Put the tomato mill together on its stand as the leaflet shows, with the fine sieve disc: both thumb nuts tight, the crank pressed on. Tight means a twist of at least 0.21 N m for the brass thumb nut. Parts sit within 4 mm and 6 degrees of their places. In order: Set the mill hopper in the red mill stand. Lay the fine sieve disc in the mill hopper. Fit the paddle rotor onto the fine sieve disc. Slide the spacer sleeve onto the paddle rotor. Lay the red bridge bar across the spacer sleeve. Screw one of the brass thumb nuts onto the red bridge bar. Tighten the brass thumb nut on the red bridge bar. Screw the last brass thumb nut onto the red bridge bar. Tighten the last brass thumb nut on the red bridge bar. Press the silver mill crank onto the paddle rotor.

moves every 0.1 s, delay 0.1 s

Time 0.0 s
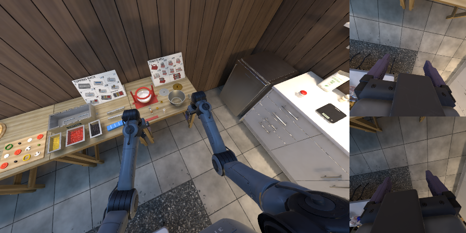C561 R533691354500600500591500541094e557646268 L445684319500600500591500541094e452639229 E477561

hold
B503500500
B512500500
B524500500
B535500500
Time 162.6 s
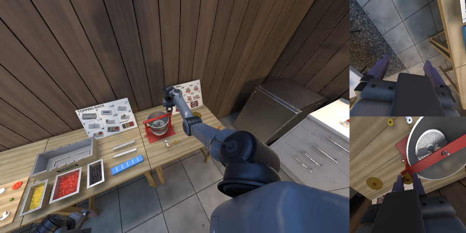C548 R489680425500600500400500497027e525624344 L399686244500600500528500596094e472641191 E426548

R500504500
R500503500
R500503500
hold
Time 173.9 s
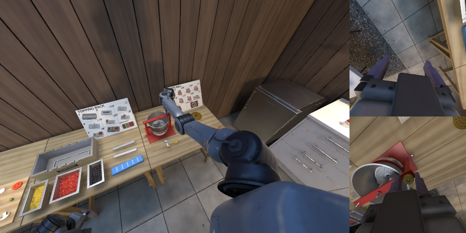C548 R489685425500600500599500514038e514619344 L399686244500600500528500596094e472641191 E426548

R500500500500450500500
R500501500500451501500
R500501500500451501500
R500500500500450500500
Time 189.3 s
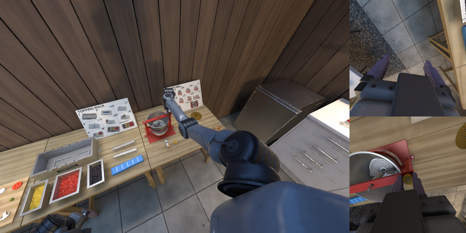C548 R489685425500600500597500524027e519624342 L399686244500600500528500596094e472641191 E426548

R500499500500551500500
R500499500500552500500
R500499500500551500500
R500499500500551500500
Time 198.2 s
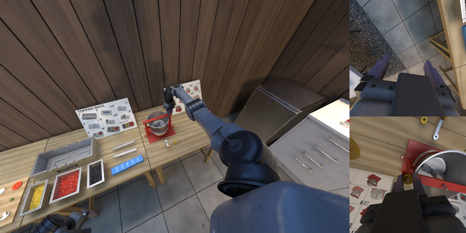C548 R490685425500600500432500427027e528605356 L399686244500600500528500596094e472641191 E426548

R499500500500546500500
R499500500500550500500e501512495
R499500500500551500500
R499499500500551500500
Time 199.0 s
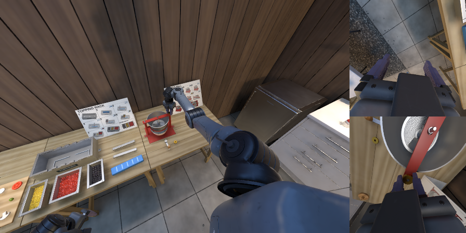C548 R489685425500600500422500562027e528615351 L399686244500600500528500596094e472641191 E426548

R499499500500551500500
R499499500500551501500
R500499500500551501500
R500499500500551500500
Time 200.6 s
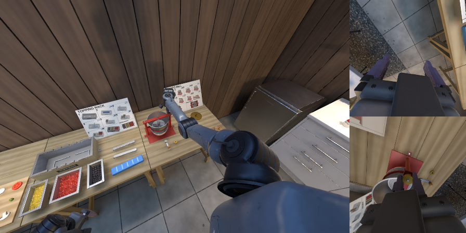C548 R489685426500600500577500436027e519624342 L399686244500600500528500596094e472641191 E426548

R499499500500551500500
R499499500500551500500
R499499500500551501500
R500499500500551501500
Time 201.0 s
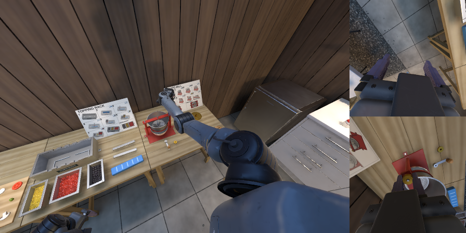C548 R490686426500600500508500400027e513617344 L399686244500600500528500596094e472641191 E426548

R500499500500551500500
R500499500500551500500
R499499500500549500500e496485507
R499499500500540500500
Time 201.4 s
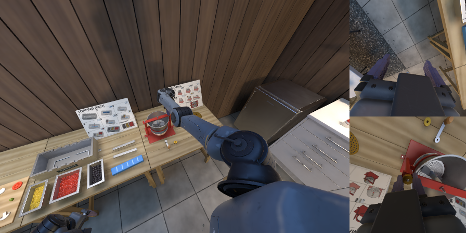C548 R490686425500600500435500424027e509609348 L399686244500600500528500596094e472641191 E426548

R499499500500529500500
R499499500500515500500
hold
hold
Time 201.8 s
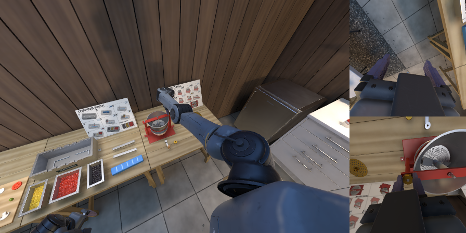C548 R490685425500600500412500452027e509605349 L399686244500600500528500596094e472641191 E426548

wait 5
R499499500500519500500
R499499500500535500500
R499499500500525500500
hold
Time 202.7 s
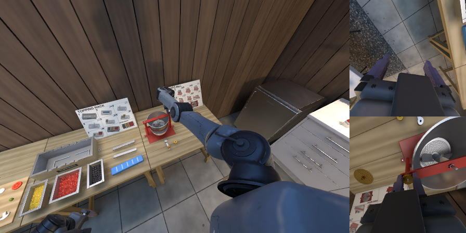C548 R490686425500600500403500477027e509603350 L399686244500600500528500596094e472641191 E426548

R500499500500501500500
hold
R499499500500502500500
R499498500500511500500
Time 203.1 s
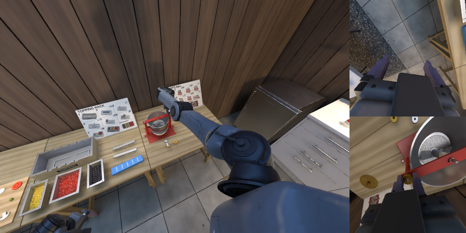C548 R490686425500600500401500485027e509602350 L399686244500600500528500596094e472641191 E426548

R499498500500520500500
R499498500500515500500
hold
hold
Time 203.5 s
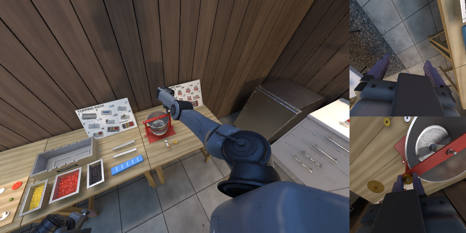C548 R489686425500600500400500505027e509601351 L399686244500600500528500596094e471641191 E426548

R500498500500510500500
R500498500500518500500
R500498500500513500500
hold
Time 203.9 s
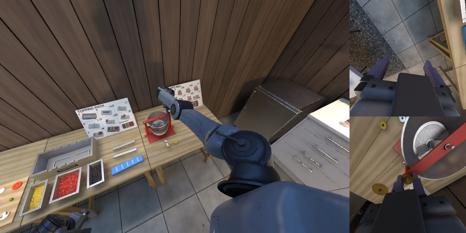C548 R490686425500600500402500518027e509601351 L399686244500600500528500596094e472641191 E426548

hold
R500498500500511500500
R500498500500519500500e500501499
R500498500500513500500
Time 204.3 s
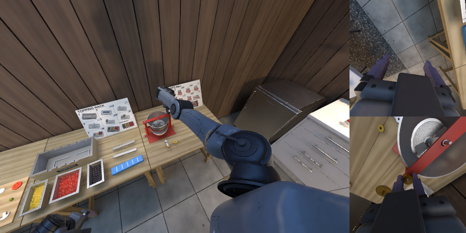C548 R490686425500600500404500528027e509600351 L399686244500600500528500596094e472641191 E426548

R500498500500505501500
hold
hold
R500498501500501500516
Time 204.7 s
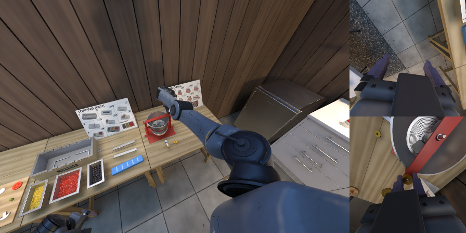C548 R489686425500600500408500538027e509601351 L399686244500600500528500596094e472641191 E426548

hold
hold
hold
R500500500
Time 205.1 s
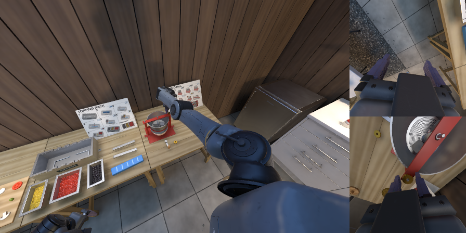C548 R489685425500600500408499539043e509601351 L399686244500600500528500596094e472641191 E426548

hold
hold
hold
R500496500
R500492500
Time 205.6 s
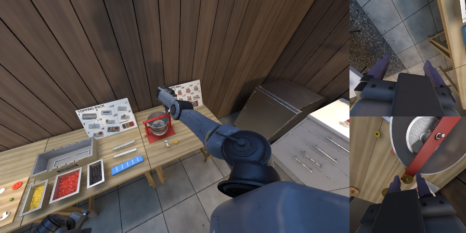C548 R489685425500600500408500539043e509601351 L399686244500600500528500596094e472641191 E426548

R500490499
R501489498499499500500
R503487496499494499500
R504485494500488499500
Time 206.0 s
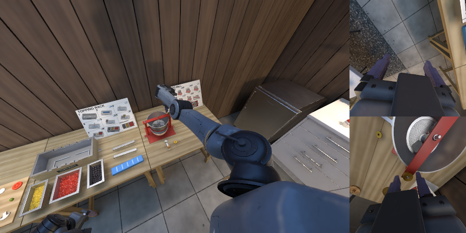C548 R490681425500600500408500538043e508600351 L399686244500600500528500596094e472641191 E426548

R503487492500484500500
R504491491500483500500e498513494
R506494493500485500500e504518494
R506496494500487500500e514528493
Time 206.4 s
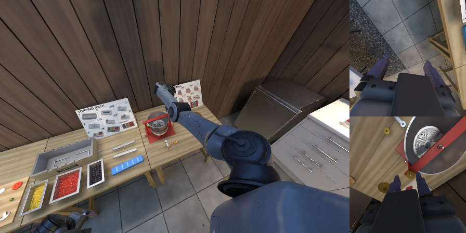C548 R491675422500600501402500517043e506604349 L399686244500600500528500596094e472641191 E426548

R505498492500487500500e524534494
R504500489499484500500
R505500488499483500500
R506500488499482500500e535527494
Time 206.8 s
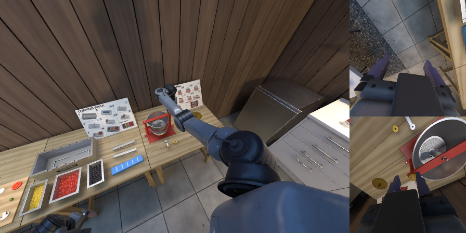C548 R494674418500600501400500492043e519619346 L399686244500600500528500596094e472641191 E426548

R506501488499482500500e532525491
R506502488499482501500e526522489
R506502489500482501500e521520488
R506502490500482500500e517518487
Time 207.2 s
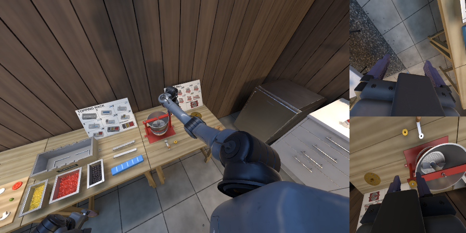C548 R496674413500600500405500467043e529627343 L399686244500600500528500596094e472641191 E426548

R505502489500482500500e513517486
R504502489500483500500
R504503489500483500500
R504503489500482500500
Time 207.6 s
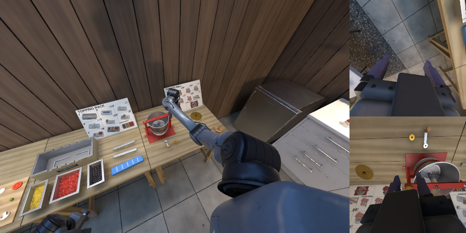C548 R498675408500600500418500443043e536635337 L399686244500600500528500596094e472641191 E426548

R504503488500482500500e510512488
R504503488500482500500
R504504489500482500500
R503504489499482500500
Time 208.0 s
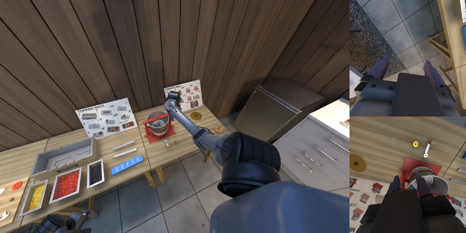C548 R500677403500600500437501422043e540639332 L399686244500600500528500596094e472641191 E426548

R503504488499483500500
R502504488500483500500
R502504489500482500500
R502504489500482500500
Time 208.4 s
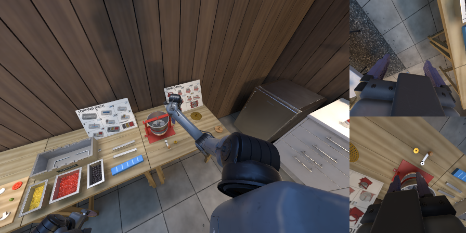C548 R501678398500600500461500408043e543643327 L399686244500600500528500596094e472641191 E426548

R502505489500482500500
R501506489500482500500
R501507489500482500500
R501508490500483500500
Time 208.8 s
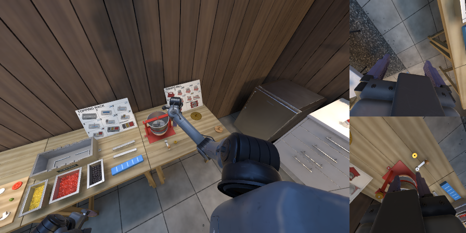C548 R502681393500600500488500401043e545646322 L399686244500600500528500596094e472641191 E426548

R501509492500483500500
R501510494500482500500
R501511494500482500500
R500512494500482500500
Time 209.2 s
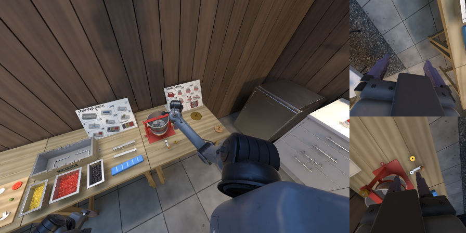C548 R502684389500600500516500401043e545649317 L399686244500600500528500596094e472641191 E426548

R500512495500482500500
R500511496500482500500
R500512496500483500500
R500512497500483500500
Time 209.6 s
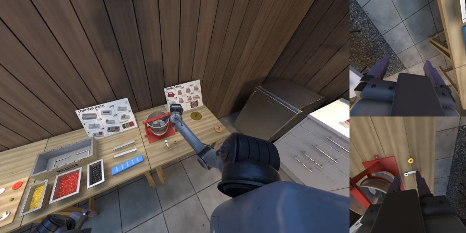C548 R502690387500600500543500410043e544651312 L399686244500600500528500596094e472641191 E426548

R500512496500482500500
R500512497500482500500
R500512497500482500500
R500512498500482500500
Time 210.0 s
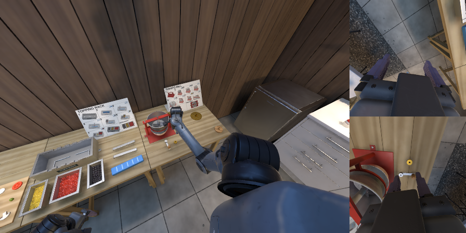C548 R502695385500600500566500425043e542653307 L399686244500600500528500596094e472641191 E426548

R500512498500482500500
R500512498500483500500
R500512498500483500500
R499512498500482500500
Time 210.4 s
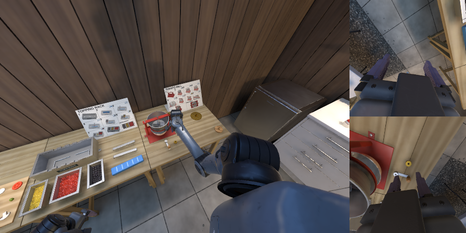C548 R502701384500600500584500446043e540654304 L399686244500600500528500596094e472641191 E426548

R499512498500482500500
R500512499500482500500
R500512498500483500500
R500512499501483500500
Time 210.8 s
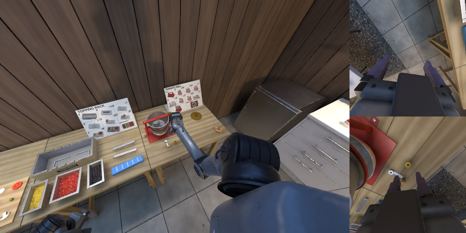C548 R502706384500600500596500472043e539654302 L399686244500600500528500596094e472641191 E426548

R500512499500482500500
R500513499500482500500
R500512499500482500500
R500512499500482500500
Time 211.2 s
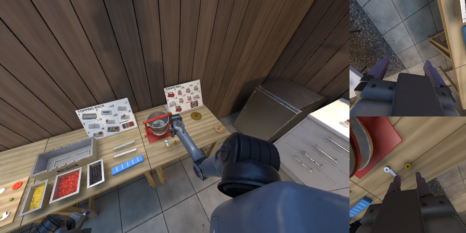C548 R502713383500600500600500503043e538654300 L399686244500600500528500596094e472641191 E426548

R500512500500483500500
R500512500500483500500
R500511499500484500500
R500506499500490501500
